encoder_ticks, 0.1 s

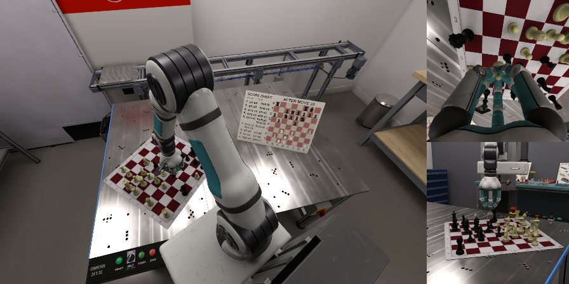R joints -4 32 123 -1 25 29, 488 27 106, 1 -1 -100, 91 -41 1, 8, tips 0 -10 147, 11 -3 147, 8 11 147, -7 10 147, -10 -3 147. Torso joints 762. Base. Camera 3 143 902, 50 -36 -78, -58 -81 0
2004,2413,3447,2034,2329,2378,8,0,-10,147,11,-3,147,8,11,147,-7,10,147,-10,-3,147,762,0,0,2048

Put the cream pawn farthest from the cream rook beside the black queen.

1985,2457,3476,2041,2261,2411,0,0,2,140,-4,1,137,-2,-2,137,3,-5,137,4,2,137,762,0,0,2048
